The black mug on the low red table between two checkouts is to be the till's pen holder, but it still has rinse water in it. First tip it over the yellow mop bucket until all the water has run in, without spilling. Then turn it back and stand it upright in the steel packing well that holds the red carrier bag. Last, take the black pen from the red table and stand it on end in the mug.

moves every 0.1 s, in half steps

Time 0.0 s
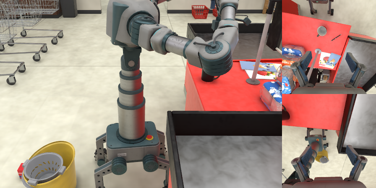C530 R584593506500600500511500401096e558573440 L604574611500600500489500599096e558554667

R499496501 L497498503
L499502501500494500500
L499512501500486500500e496492504
R496498501e503502503 L500522500501478499500e490482507
L500528500501472499500e490482507
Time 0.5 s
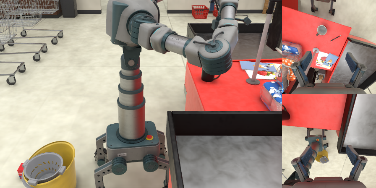C530 R583593506500600500511500401096e557572439 L604579611500600501477499597096e557552668

L503538500500466500500e493488504
L507536499501464499500e493482501
L506542500501462499500
L508536500501464499500
L509540503501464499500
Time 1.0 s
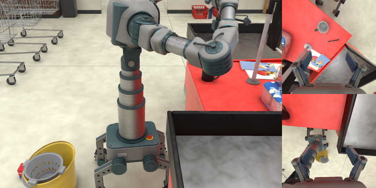C530 R584593506500600500511500401096e558573439 L607590610500600503445497584096e556551669

L509540503501462499500
L509540503501462499500
L509542503501464499500
L509544503501464499500
L507544504501462499500
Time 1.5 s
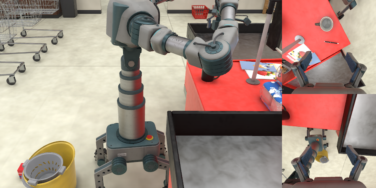C530 R584593506500600500511500401096e558573439 L610602610499600505419497559096e558556668

L506544506501462499500
L509542506501464499500
L510544507501464499500e506512494
L509546506501464499500e506514494
L507546507501464499500
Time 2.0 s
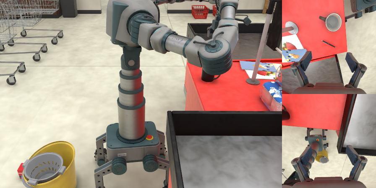C530 R584593506500600500511500401096e557572439 L613615612498600506404496528096e559560668

L507548510501462499460
L509546511501462499460
L509546511501464499460
L511544511501464499465
L513542513501464499500
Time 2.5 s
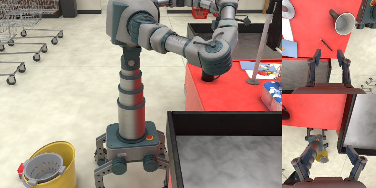C530 R584593506500600500511500401096e557572439 L616628614496600506400497492050e560567667

L513542515501464499500
L514542517503462497500
L516542518503462497500
L517542522501464499500
L516544524501464499500
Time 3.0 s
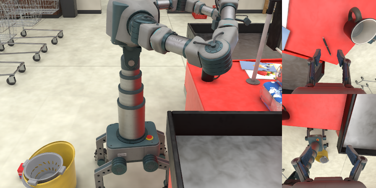C530 R584593506500600500511500401096e557572439 L621641619494600507409498458050e562573665

L516544524504462499500
L513544521503464497500
L512540520501468499500
L506536517501472499500
L502528510501478499500
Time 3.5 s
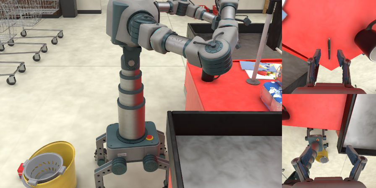C530 R584593506500600500511500401096e557572439 L625652624493599507426499433050e563579663

L497518506501486499500
L497506503
hold
hold
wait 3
L496494501
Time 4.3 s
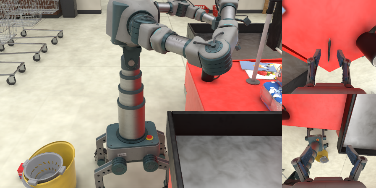C530 R584593506500600500511500401096e557572439 L624654624493599507429500430050e563581663

hold
L497494503
hold
hold
L496518499500500500496
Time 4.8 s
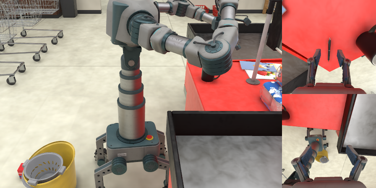C530 R584593506500600500511500401096e557572439 L624654624493599507429500430050e562580663

L497538497
L497552500
L497554503
L496546501
L496530501
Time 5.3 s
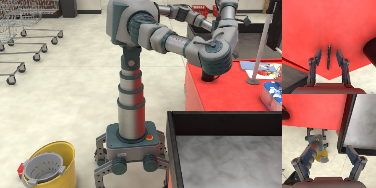C530 R584593506500600500511500401096e557572439 L624667624492599507429500430046e563587660

L496514501
hold
hold
L497496503500498500460
L499496501500498500460
L499496501499500499460
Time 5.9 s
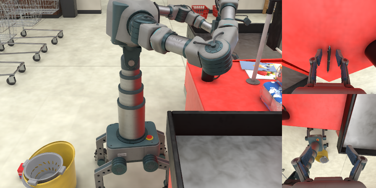C530 R584593506500600500511500401096e557572439 L624669624492599507429500429035e563588660

L497498500499500499465
L496498501500500500500
hold
L499494501
L497476503
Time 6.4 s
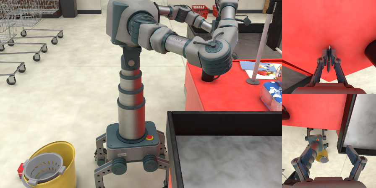C530 R584593506500600500511500401096e557572439 L624669624493599507429500430010e563588660

L496454504
L496436510
R497496503 L497426517e497460517
L495414528
L489410537
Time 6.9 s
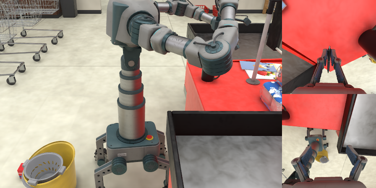C530 R584593506500600500511500401096e558573439 L623652628493600507429500430010e561579666

L488410550
L489418560
L492428562
L492440557
L493450544
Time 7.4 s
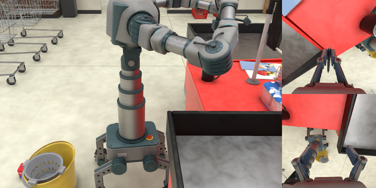C530 R584593506500600500511500401096e558573439 L621632642493600507429500430010e554569676

L493460533
L495476517
L497492506
hold
hold
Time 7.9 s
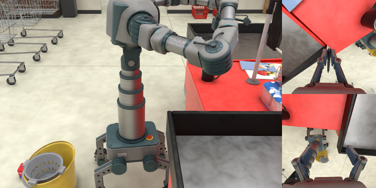C530 R584593506500600500511500401096e558573439 L621627647493599507429500430010e552567678

hold
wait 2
R499498501500504500500
R500500506501508501500
R502502513503514503500
R503504517506520506500
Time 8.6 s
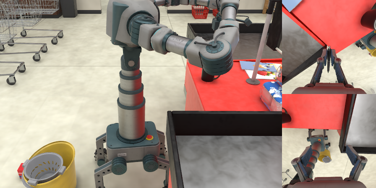C530 R584593508498600502503502400096e558573440 L621627647493599507429500430010e552567678

R504506521507526507500
R506510525506532508500
R506512531507538510500
R507512535507542513500
R509512537506548514500
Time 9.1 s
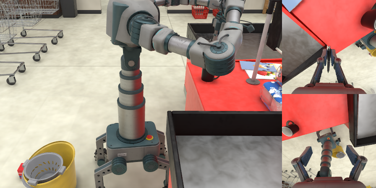C530 R587597516490599510469506405096e562575444 L621627647493599507429500430010e552567678

R510516541506554517500e519506518
R509518545506558520500e517506520 Le504498496
R512518548504562521500e519510524
R512520551502566524500e520512525
R510526552500570528500e521516527
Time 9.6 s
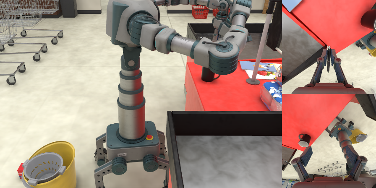C530 R590603529479595522421496439096e567577449 L621627647493599507429500430010e552566678

R513526555497572531500e520516528
R515526556496576533500e520514531
R513528558493578535500e520514531
R512530559490578538500
R515530559488578541500
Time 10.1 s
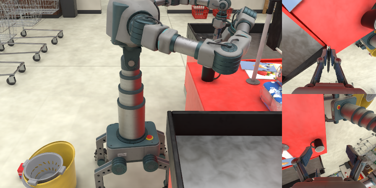C530 R595611545467588535407463505096e573581457 L621627647493599507429500430010e552567678

R513532558485580541500
R512534556483580543500
R513536555482578544500
R515536554479576544500e517512534
R513536552479574544500e514510534
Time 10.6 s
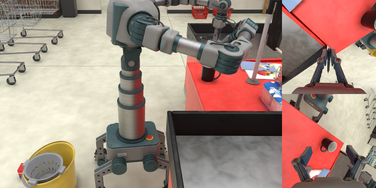C530 R600622560461580546457440568096e577585466 L621627647493599507429500430010e552567678

R513536549479572544500e512512534
R513534547478570543500
R512538545478566543500
R513536541479562541500
R512534537479558538500
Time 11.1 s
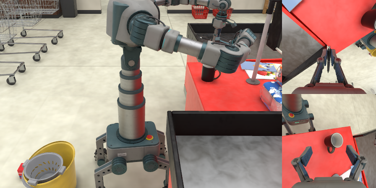C530 R604632572461574555530454584096e580589475 L621627647493599507429500430010e552566678

R510530532481554537500
R509528531483552534500
R509528528483548531500
R507524524485542527500
R507522518488536524500
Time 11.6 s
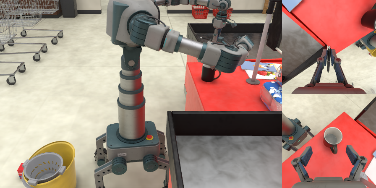C530 R607640581464572560574483565096e582592481 L621627647493599507429500430010e552566678

R506518517489530523500
R504514513490526518500
R503510511492522514500
R501508507496516510500
R500504503497510506500
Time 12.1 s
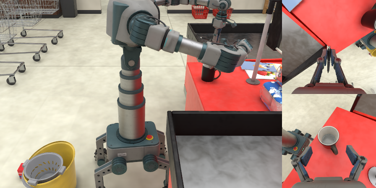C530 R608644584465571562587499549096e582593485 L621627647493599507429500430010e552566678

R499500501
hold
R499498499500500500500
hold
R497496497
R494502500
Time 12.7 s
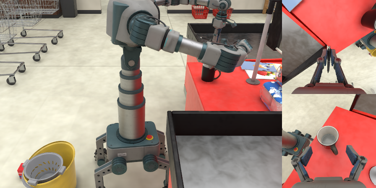C530 R608645584466571562587500548096e582593485 L621627647493599507429500430010e552566678

R489514509
R482526521
R476536533
R472542540
R472544537
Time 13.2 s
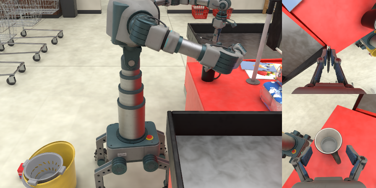C530 R604653591465571562587500549096e582598490 L621627647493599507429500430010e552566678

R475538531
R483526523
R489514514
hold
hold
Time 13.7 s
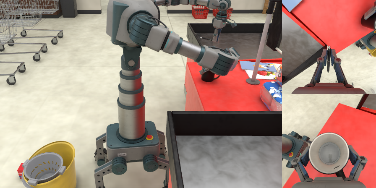C530 R600660598466571562587500549096e581602495 L621627647493599507429500430010e552566678

hold
R499496499500500500460
R499498499500500500460
R497498497500500500460
R497496497500500500460
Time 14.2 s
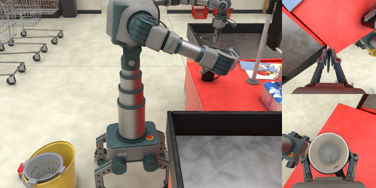C530 R600660597466571562587500548076e581601495 L621627647493599507429500430010e552566678

R497496497500500500490
R499496499500500500490
R499488499500500500490
R497468497
R499446499
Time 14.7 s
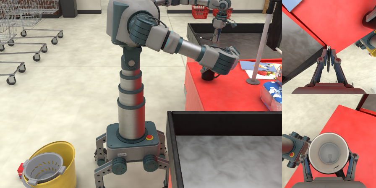C530 R600656597466571562588500548076e582600495 L621627647493599507429500430010e552566678

R501432499
R500430497
R497438497
R497456497
hold
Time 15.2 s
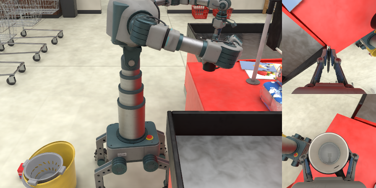C530 R600643597466571562588500548076e584592492 L621627647493599507429500430010e552566678

R499490499
hold
hold
R497496497
hold
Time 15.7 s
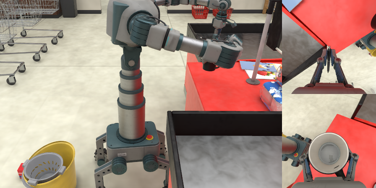C530 R600642598465571562587500548076e584592492 L621627647493599507429500430010e552566678

R496494496
hold
R496494496
hold
hold
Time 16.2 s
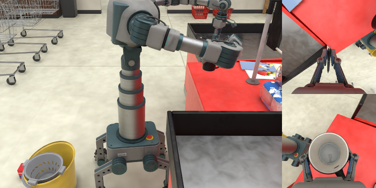C530 R600642597465571562587500548076e584592492 L621627647493599507429500430010e552566678

hold
B499503494
B497509482
B494516467
B491522454
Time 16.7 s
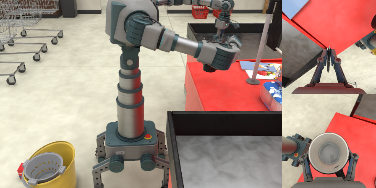C530 R600642593470570564591500542076e578592490 L624627641493599508424500435010e556566677

B490528443
B489532435
B488535430
B488535428
B488534429
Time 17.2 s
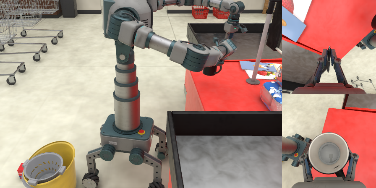C530 R597642581487571570598500518076e552592487 L633627622495599509410500456010e576566674

B489531435
B491527444
B492521455
B494514468
B497507483
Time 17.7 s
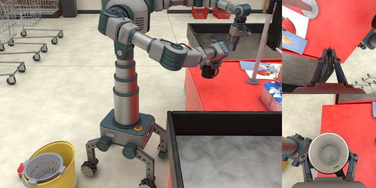C530 R594642574499571571600500501076e530592488 L636627607497599509404499472010e590566667

B498503492
B494501490
R497494497 B489503480
B483505468
B477506458
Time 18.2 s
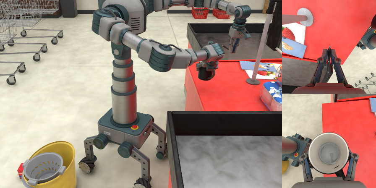C530 R587642567505571571600501493076e519592487 L632627597497599510402500479010e591566662

B473507449
B469509440
B465511433
B462511428
B460512424
